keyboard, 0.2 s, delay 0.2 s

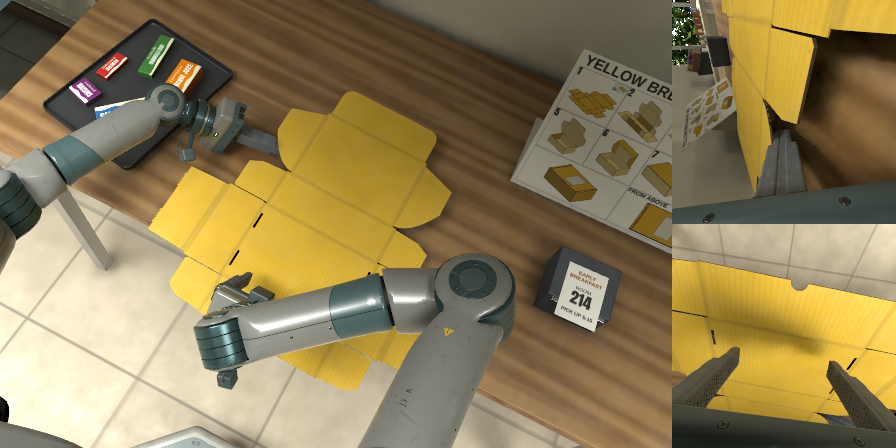R -13 1023 363, 26 80 54, -90 0 44, 120. L -10 1056 692, 90 42 -7, -42 91 3, 0. Base. Camera 1861, 8 89 45, 100 -9 0

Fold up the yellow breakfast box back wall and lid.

R> d13 f1 w28 i3 l2
